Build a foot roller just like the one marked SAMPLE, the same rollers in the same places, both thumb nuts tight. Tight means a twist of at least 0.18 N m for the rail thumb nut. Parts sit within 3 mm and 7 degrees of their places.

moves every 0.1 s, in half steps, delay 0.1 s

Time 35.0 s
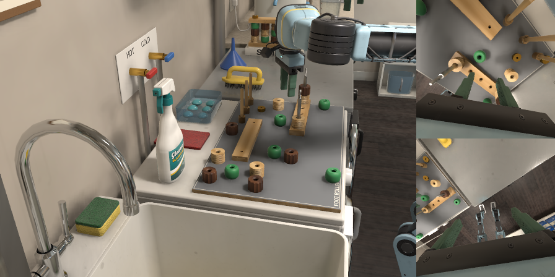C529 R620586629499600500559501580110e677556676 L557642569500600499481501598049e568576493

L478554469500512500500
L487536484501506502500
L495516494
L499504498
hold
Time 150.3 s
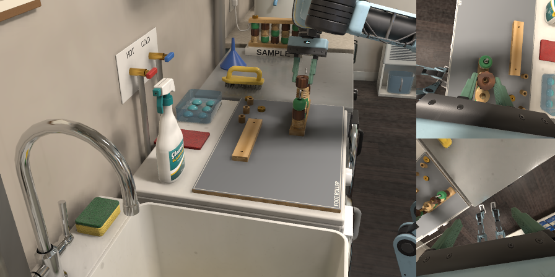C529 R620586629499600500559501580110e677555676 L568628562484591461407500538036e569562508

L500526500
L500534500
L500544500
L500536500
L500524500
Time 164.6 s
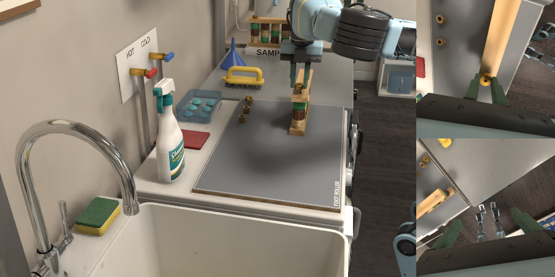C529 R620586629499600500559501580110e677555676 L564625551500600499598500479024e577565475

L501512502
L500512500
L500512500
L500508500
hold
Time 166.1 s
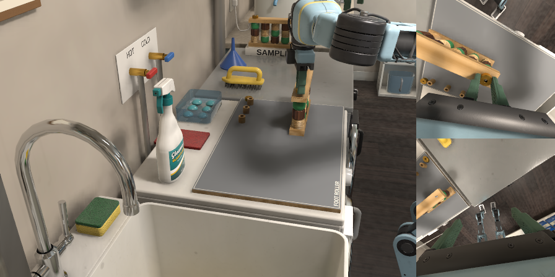C529 R620586629499600500559501580110e677555676 L565628551500600499474499403024e576568475

L500502500500612500500
L500502500500612500500e500502500
L500502500500612500500
L500502500500612500500
L499502498500610500500e500504500
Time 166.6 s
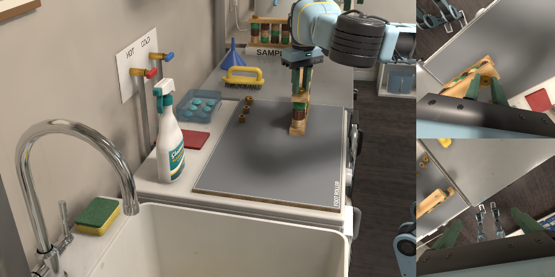C529 R620586629499600500559501580110e677555676 L565629551500600499403500475024e576569475

L499502498501612502500
L499502498501612502500e502500499
L499502498500612500500
L499502498498612501500
L499502498501610502500
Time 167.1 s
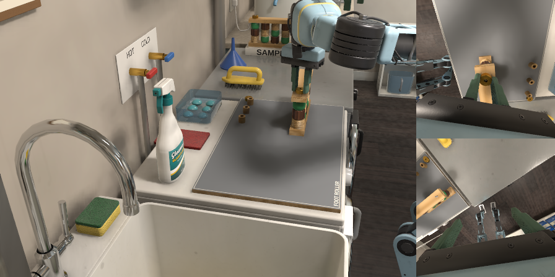C529 R620586629499600500559501580110e677555676 L565629551500600499432501573024e576570475

L499502498500612500500e500504500
L499502498498612501500
L499502498501612502500e501500502
L499502498500612500500
L499502498500612500500
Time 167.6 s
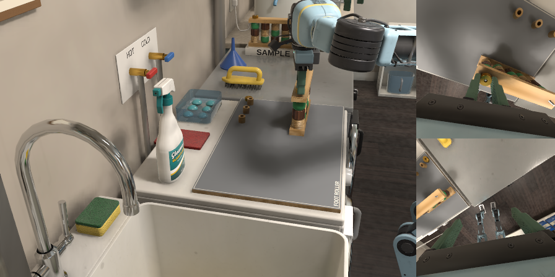C529 R620586629499600500559501580110e677555676 L565629551501600499531501595024e576571475

L499502498500612500500e500504500
Re497504500 L500502500500610500500
L500502500500608500500
L500502500500572500500e499502498
L500502500500528500500
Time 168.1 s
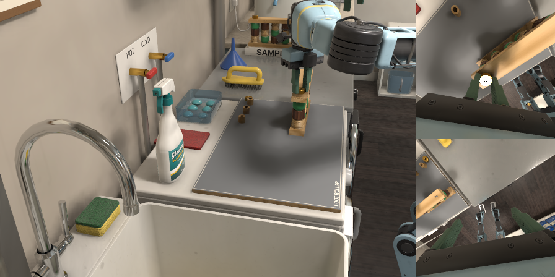C529 R620586629499600500559501580110e677555676 L565629551501600499595500530024e575572475

hold
hold
L500500500500500500500
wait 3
L500500500500492500514
L500500500500452500509
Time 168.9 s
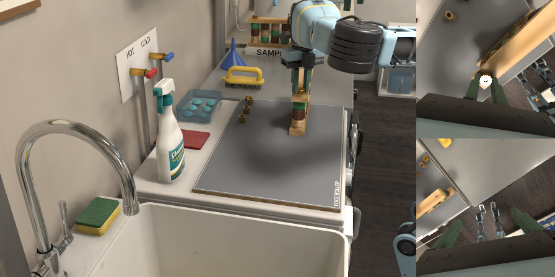C529 R620586629499600500559501580110e677555676 L565629551500600499596500528024e575572475

L500502500500410500500
L500502500500392500500e499496498
L500500500500390500500
L500498500500388500500
L500500500500388500500e498496501
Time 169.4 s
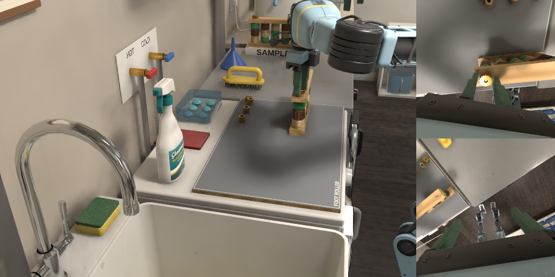C529 R620586629499600500559501580110e677555676 L565629551501600499539500592033e575572475

L500500500500390500500
L500500500500390500500e500494500
L500502500500390500500
L498500501500388500500
Re499502498 L500502500500388500500e501494502
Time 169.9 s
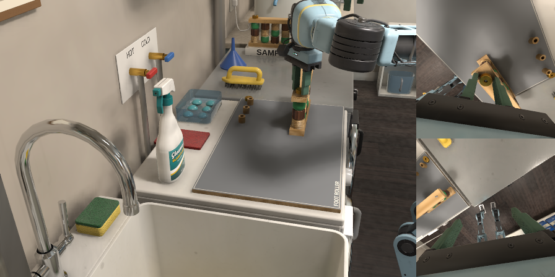C529 R620586629499600500559501580110e677555676 L565629551500600500439500579033e576571475

L500500500500390500500
L500498500500390500500
L500498500500390500500e501492502
L500502500500386500500
L500500500502388499500
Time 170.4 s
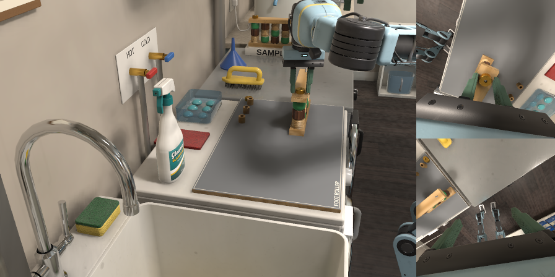C529 R620586629499600500559501580110e677555676 L565629551499600499401499485033e576569475

L500500500502388499500e502496499
L500500500500390500500
L500500500500388500500
L500500500500390500500e500498503
L500500500500388500500
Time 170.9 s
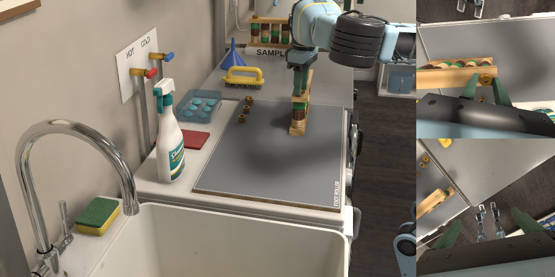C529 R620586629499600500559501580110e677555676 L565629551499600499465499406033e576568475

L500500500502386499500e501494502
L502500499502384499500
L500500500500382500500e502492499
L500500500500400500486
L500498500500482500500
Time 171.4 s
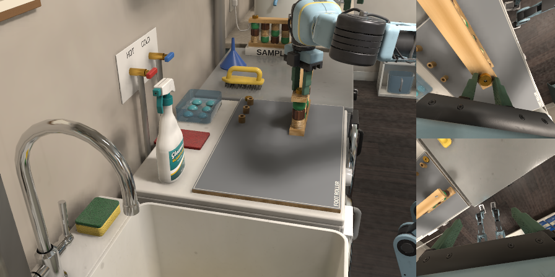C529 R620586629499600500559501580110e677555676 L565629551500600499567499426032e576567476

L500500500500566500500
L500500500500604500500e500502500
L500500500500612500493
L500500500500612500504
L500500500500610500500e500502500
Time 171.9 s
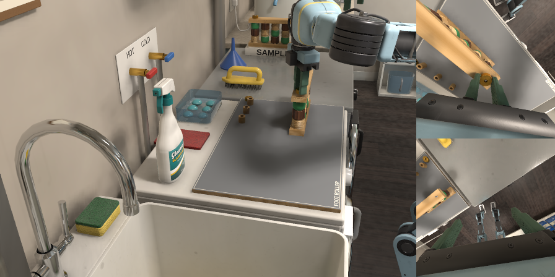C529 R620586629499600500559501580110e677555676 L565629551500600499505499400025e576569475

L500500500500612500500
L500500500500612500500e500500503
L500500500500610500500
L500500500500612500500
L500500500498612501500e500500500
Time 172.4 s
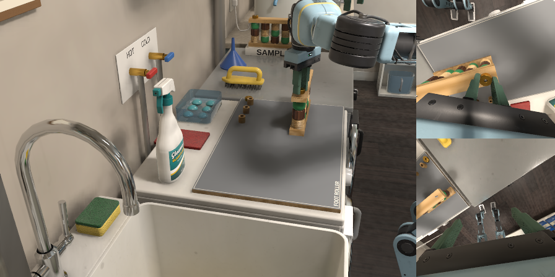C529 R620586629499600500559501580110e677555676 L565629551500600500415500447025e576570475

L499500498500612500500
L499500498500612500500
L499500498500612500500e500502500
L499500498501612502500
L500502500500610503500
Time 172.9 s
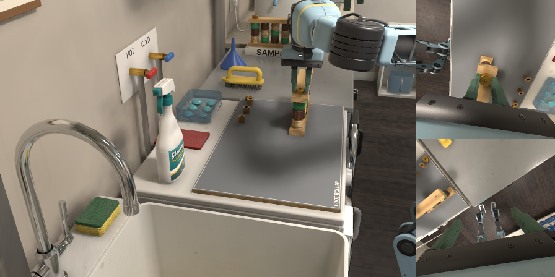C529 R620586629499600500559501580110e677555676 L565629551501600500413501550025e576570475

L500502500498610501500e501500502
L500500500500612500500
L500500500500610500500
L500500500500612500500e500504500
L500500500500612500500
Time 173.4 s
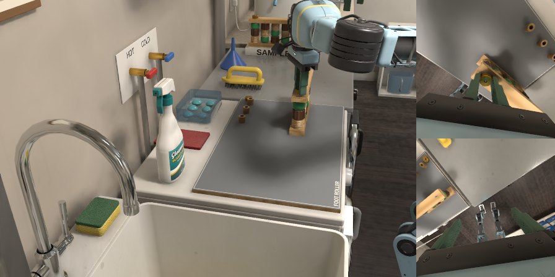C529 R620586629499600500559501580110e677555676 L565629551500600499500501600025e575571475

L500500500500614500500e499502498
L500502500500612500500
L500500500500612500500e498500501
L500500500500608500500
L500500500500572500500
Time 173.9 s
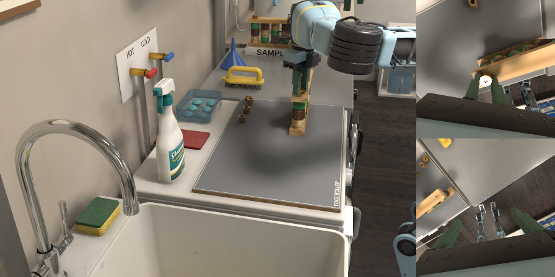C529 R620586629499600500559501580110e677555676 L565629551500600499588500548024e575572475

L500500500500530500500
hold
hold
L500500500500452500514e500494497
L500500500500404500509
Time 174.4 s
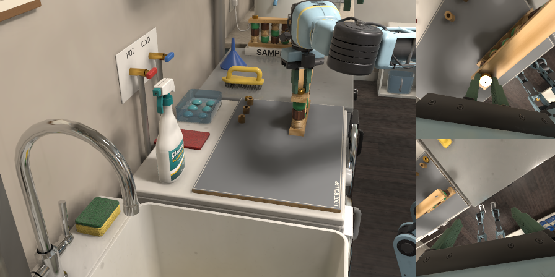C529 R620586629499600500559501580110e677555676 L565629551500600499595500532024e575572475

L500500500500390500500
L499502498500390500500e499496498
L499500498500390500500
L500500500500388500500
L500502500500388500500e499496498
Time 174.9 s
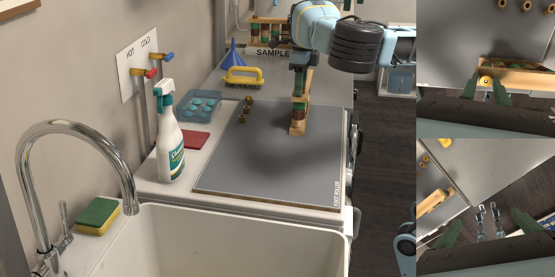C529 R620586629499600500559501580110e677555676 L565629551501600499519501598033e575572475

L500500500500390500500
L501498502500388500500e500494500
L500500500500388500500
Re502498499 L500500500500388500500e501492502
Re496510501 L500502500500388500500
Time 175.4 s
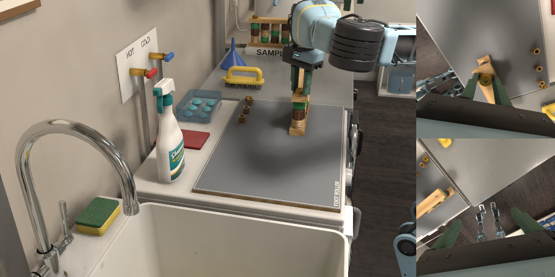C529 R620586629499600500559501580110e677554675 L564629551500600500423500564033e576570475

L500498500500390500500
L500496500500390500500
L502502499499388498500
L500500500500388500500
L500502500500390500500e502494499
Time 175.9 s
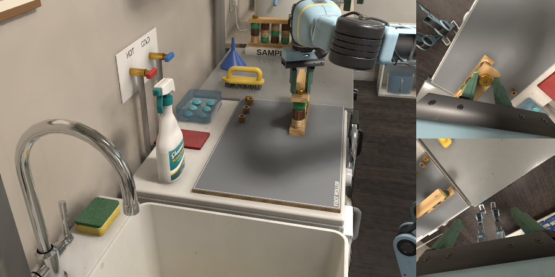C529 R620586629499600500559501580110e677556676 L565629551500600499407499464033e576570475

L500500500500390500500
L500498500500390500500
L500500500502388499500e502496499
L500500500500388500500
L500500500500388500500
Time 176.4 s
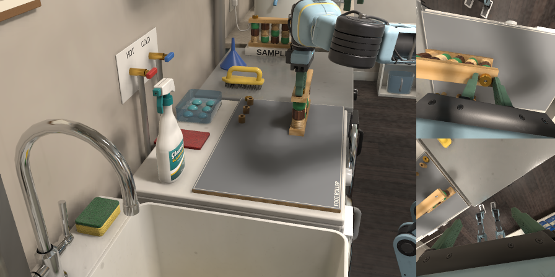C529 R620586629499600500559501580110e677555676 L564629551500600499487499401033e576568476

L500502500500390500500e501494502
L500500500500388500500
L500500500501396502486
L500500500501464502500
L500500500500556500500e502494499
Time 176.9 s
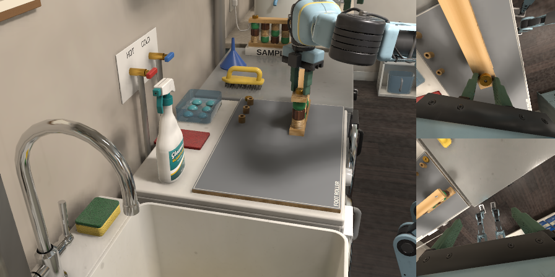C529 R620586629499600500559501580110e677555676 L565629551499600499574500432033e576568475

L500500500500602500500
L500500500500610500500
L500502500499610498500
L500502500500610500500e500502503
L502502499500610500493
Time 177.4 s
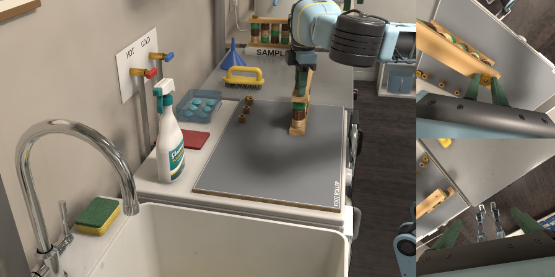C529 R620586629499600500559501580110e677555676 L564629551500600499487499401025e576568475

L502502499498610501504
L500502500500612500500e500502500
L500502500500610500500
L502502499498612501500
L499502498498612501500e500502497
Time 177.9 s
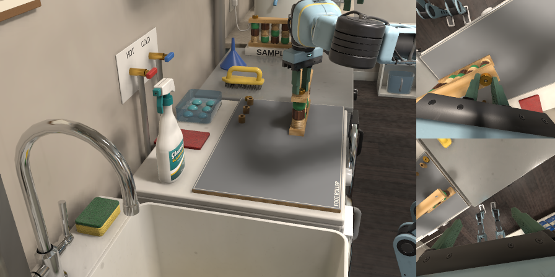C529 R620586629499600500559501580110e677555676 L565629551500600500407500462025e576570475

L499502498498612501500
L499502498498610501500
L499502498500612500500e501500502
L499502498500612500500
L499502498498612501500
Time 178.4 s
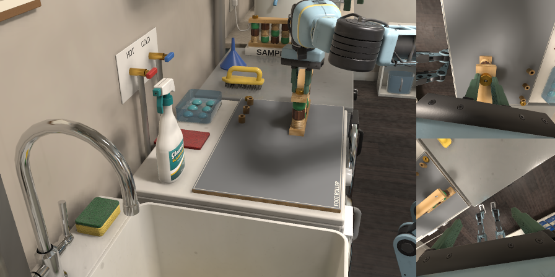C529 R620586629499600500559501580110e677555676 L565629551500600500423500563025e576570475

L499502498498610501500
L499502498500612500500e498502501
L499502498500610500500
L499502498500612500500
L499502498500612500500e497500500
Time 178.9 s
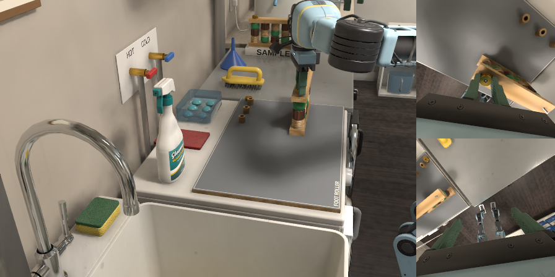C529 R620586629499600500559501580110e677555676 L565629551500600499518501598025e575572475

L497502500500612500500
L498502501500612500500
L500502500500612500500e499500498
L500502500500582500500
L498502501500536500500
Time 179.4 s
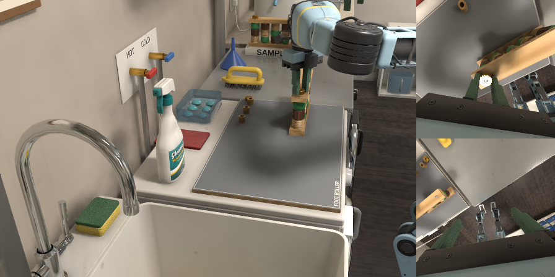C529 R620586629499600500559501580110e677555676 L565629551500600499594500535025e575572475

hold
hold
L500502500500492500514
L500502500500452500509
L498500501501408502500
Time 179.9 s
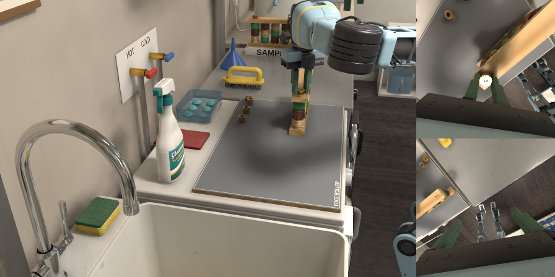C529 R620586629499600500559501580110e677555676 L565630551500600498594500533039e575572475

L498498501501392502500e499494498
L500500500500388500500
L501500502500388500500
L500500500500390500500e499494498
L500500500500390500500
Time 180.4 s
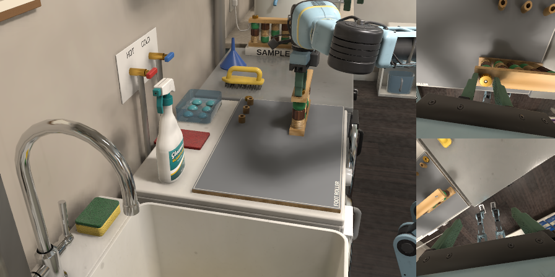C529 R620586629499600500559501580110e677555676 L565630551500600499520501598034e575571475

L500500500500388500500
Re500502500 L500502500500388500500e502496499
L500500500500390500500
L500498500500390500500
L500500500500390500500e503494500
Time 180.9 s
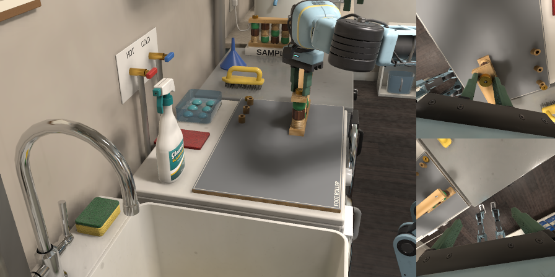C529 R620586629499600500559501580110e677555676 L565629551500600499424501565034e576571475

L500500500500388500500
L500500500500388500500
L500500500500388500500e502496499
L500500500500388500500
L500500500500388500500
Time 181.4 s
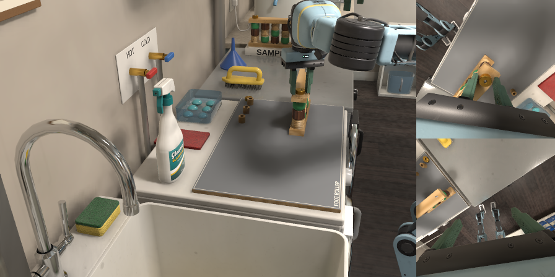C529 R620586629499600500559501580110e677555676 L564629551500600499407499464034e576569475

L500500500500388500500e502494499
L500500500500388500500
L500500500500390500500
L500500500500388500500e502494499
L500500500500388500500
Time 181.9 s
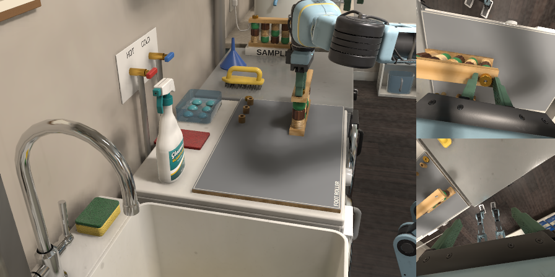C529 R620586629499600500559501580110e677555676 L565630551500600499486499401034e576568476

L500500500500388500500
L500500500500388500500e502494499
L500500500501394502486
L501500502501464502500
L500500500500554500500
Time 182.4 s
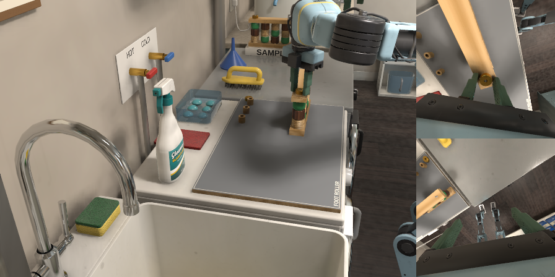C529 R620586629499600500559501580110e677555676 L565629551500600499574499433025e576568476

L500500500500602500500e500502500
L500500500500612500500
L500500500500612500494e502498499
L500500500500612500500
L500500500500612500500
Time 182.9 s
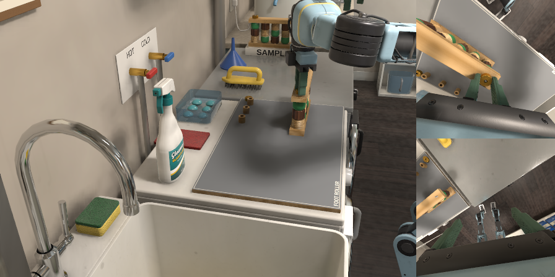C529 R620586629499600500559501580110e677556676 L564629551499600499488499401024e576568475

L500500500500610500500
L500500500500610500500e500502500
L500500500500610500500
L500500500500612500500
L500500500498612501500e500500500
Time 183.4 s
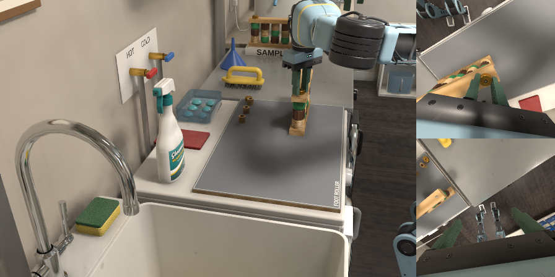C529 R620586629499600500559501580110e677555676 L565630551500600500407500463024e576570475

L499500498498610501500
L499500498500612500500
L499500498500612500500e502502499
L499500498500612500500
L500500500501612502500
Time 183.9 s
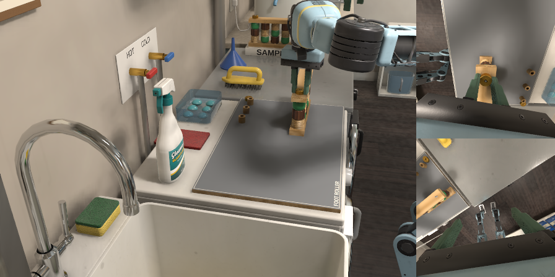C529 R620586629499600500559501580110e677555676 L565630551501600499423501563024e576571475

L500500500501610502500e498502501
L499500498500612500500
L499500498501612502500e498500501
L499500498501610502500
L499500498501612502500
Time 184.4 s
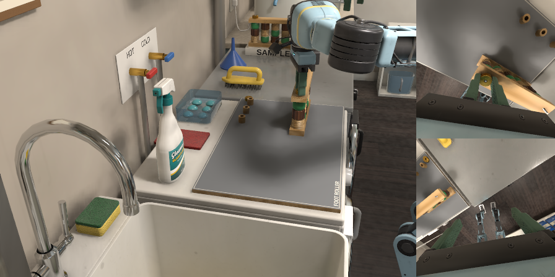C529 R620586629499600500559501580110e677555676 L565630551501600499518501598024e575572475

L500500500500612500500e497500500
L500502500500612500500
L500502500500610500500
L500500500500582500500e499496498
L500500500500536500500
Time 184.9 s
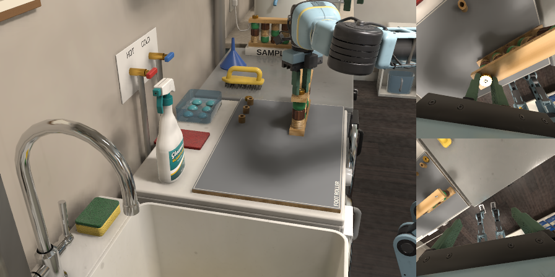C529 R620586629499600500559501580110e677555676 L565630551501600499594500535024e575572475

hold
hold
L500500500500452500515
L500500500500402500509
L500500500500386500500
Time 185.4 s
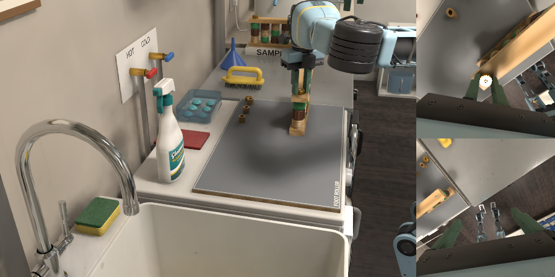C529 R620586629499600500559501580110e677555676 L565630551501600499586500550037e575572475

L500500500500386500500e499494498
L500500500500388500500
L498500501500386500500
L500502500500384500500e499498498
L500500500500384500500
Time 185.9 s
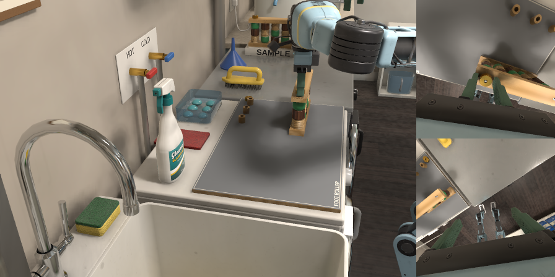C529 R620586629499600500559501580110e677555676 L565630551501600499507500600033e575572475

L500500500500386500500e500494500
L500500500500386500500
L501500502500386500500e498494501
L500502500500386500500
Re500502500 L500498500500384500500e501494502
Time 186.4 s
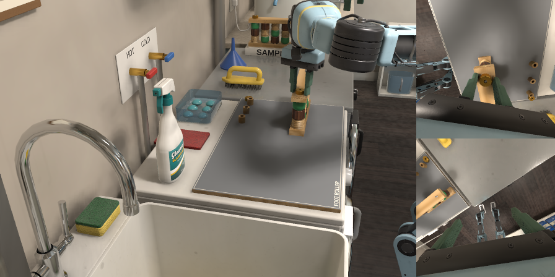C529 R620586629499600500559501580110e677555676 L565630551500600500409500541033e576570475

L500500500500386500500
L500500500500388500500
L500498500502388499500e503494500
L500500500502384499500
L500500500500384500500
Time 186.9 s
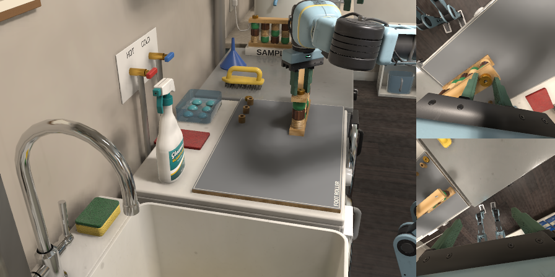C529 R620586629499600500559501580110e677555676 L565630551499600499421499438033e576569475

L500500500500386500500e501492502
L500500500500386500500
L500500500500386500500
L500500500502386499500e502496499
L500500500502386499500
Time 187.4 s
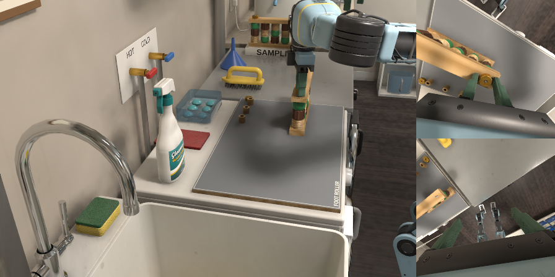C529 R620586629499600500559501580110e677555676 L565630551500600499519499402033e576568475

L500500500500386500500
L500500500500386500500e501492502
L500500500500402500483
L500500500500482500500
L500502500500570500500
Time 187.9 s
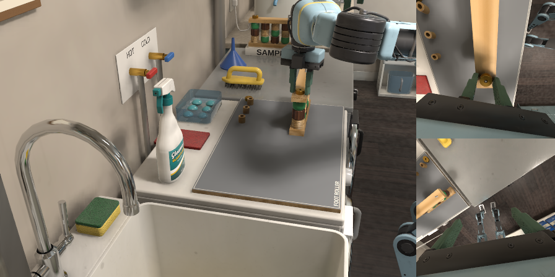C529 R620586629499600500559501580110e677555676 L564630551500600499590500457028e576567476

L500500500500608500500e500502500
L500500500500616500500
L500500500500614500500
L500502500500616500500e500502500
L500502500500614500500
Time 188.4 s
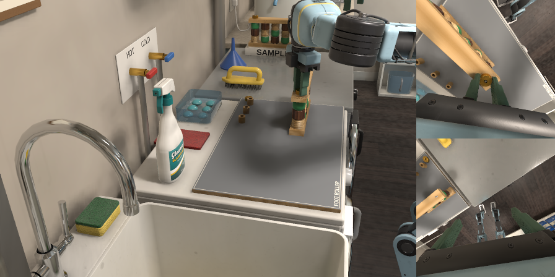C529 R620586629499600500559501580110e677555676 L565630551500600499512499401025e576568475

L500502500500614500500
L500502500500616500500e500502500
L500502500500616500500
L500502500500614500500
L500502500500614500500e500504497
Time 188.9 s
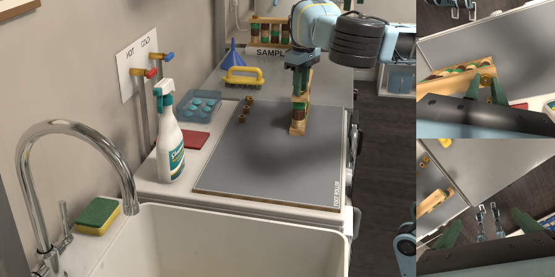C529 R620586629499600500559501580110e677555676 L565630551500600499417500444025e576570475

L500502500500616500500
L500502500500616500500
L500502500500614500500e501500502
L500502500500606500500
L500502500500564500500
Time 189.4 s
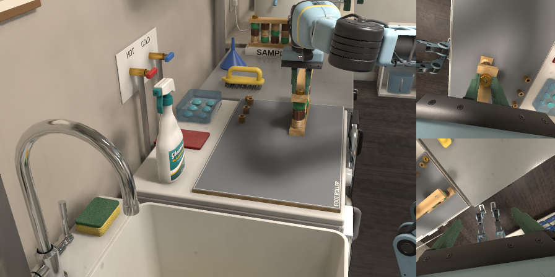C529 R620586629499600500559501580110e677555676 L565630551500600499412501548025e576570475

L500502500500524500500
hold
hold
L500502500500530500500
L500502500500560500500
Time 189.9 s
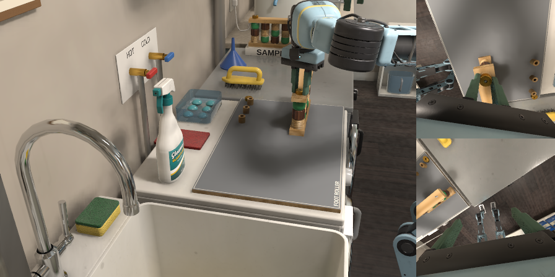C529 R620586629499600500559501580110e677555676 L565630551500600499425501567025e576571475

L500502500500570500500e503500500
L500500500500572500500
L500500500500572500500
L500500500500572500500
L500500500500572500500e499498498
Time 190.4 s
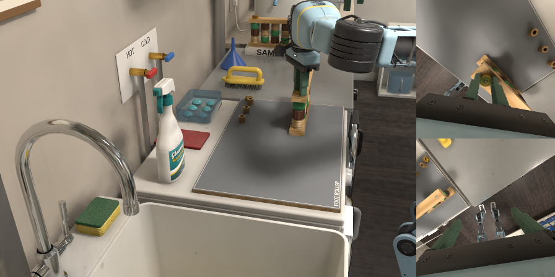C529 R620586629499600500559501580110e677555676 L565630551500600499484501599025e575572475

L500500500500572500500
L500500500500572500500
L500500500500570500500
L500500500500554500500
L500500500500534500500e499496498
